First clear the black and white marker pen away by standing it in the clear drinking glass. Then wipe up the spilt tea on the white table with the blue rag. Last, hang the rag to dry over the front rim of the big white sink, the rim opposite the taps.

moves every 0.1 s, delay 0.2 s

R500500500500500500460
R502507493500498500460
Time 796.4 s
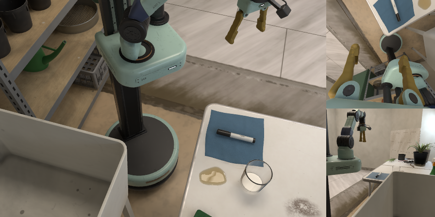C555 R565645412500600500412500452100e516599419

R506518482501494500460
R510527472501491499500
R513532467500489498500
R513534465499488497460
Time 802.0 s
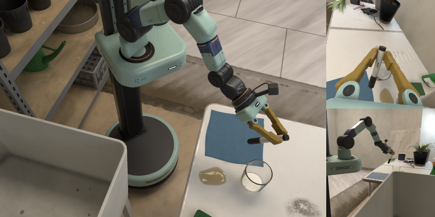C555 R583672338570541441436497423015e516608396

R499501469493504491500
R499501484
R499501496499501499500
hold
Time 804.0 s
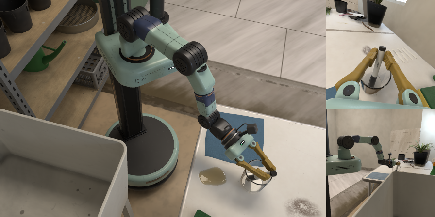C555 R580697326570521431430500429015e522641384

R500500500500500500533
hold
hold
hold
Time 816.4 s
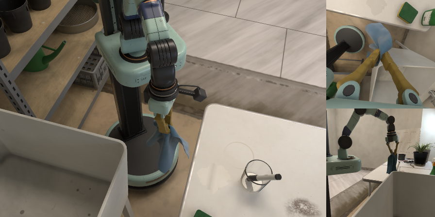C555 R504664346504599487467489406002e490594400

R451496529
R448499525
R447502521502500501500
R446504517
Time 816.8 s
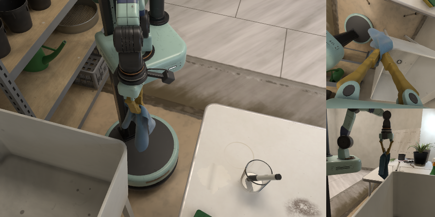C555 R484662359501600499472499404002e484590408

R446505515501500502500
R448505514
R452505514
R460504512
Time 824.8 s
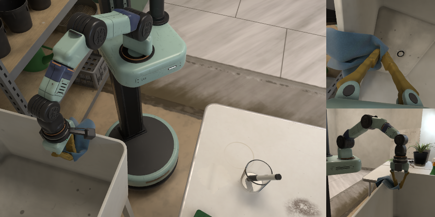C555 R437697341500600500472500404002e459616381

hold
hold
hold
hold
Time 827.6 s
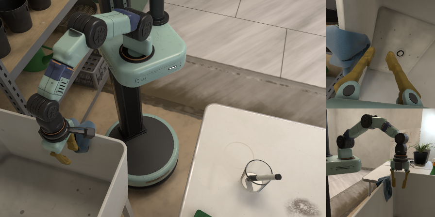C555 R436694341500600500472500404030e460616381

R499459496
R499458498
R500459499500500500500
R500462500498500501500
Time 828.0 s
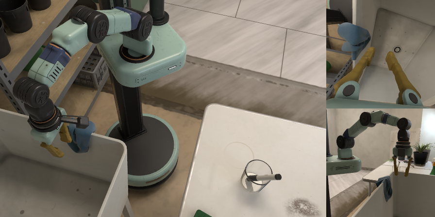C555 R436678339500600500472500404030e461613383

R501473501498500501500
R500488501
R500498500
hold
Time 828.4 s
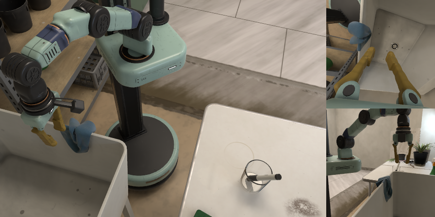C555 R436664339499600497472497404030e462610384

hold
hold
hold
hold
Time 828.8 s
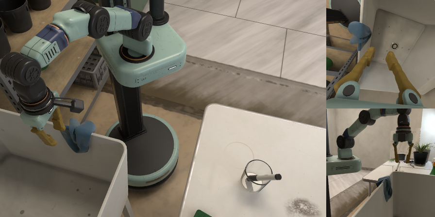C555 R436664339499600498472497404030e462611384

hold
hold
hold
hold
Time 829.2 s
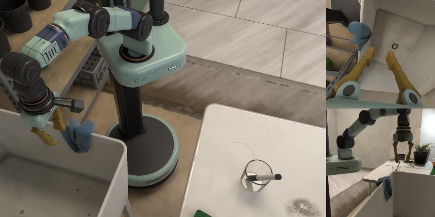C555 R436664339499600498472497404030e462611384

hold
hold
hold
hold
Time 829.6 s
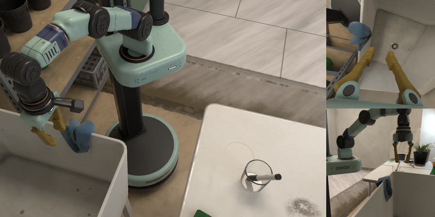C555 R436664339499600498472497404030e462611384

hold
hold
hold
hold
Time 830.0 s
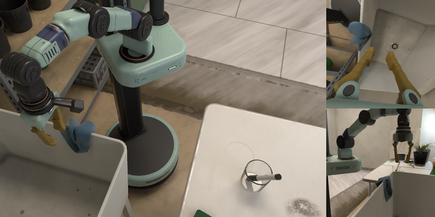C555 R436664339499600498472497404030e462611384

done
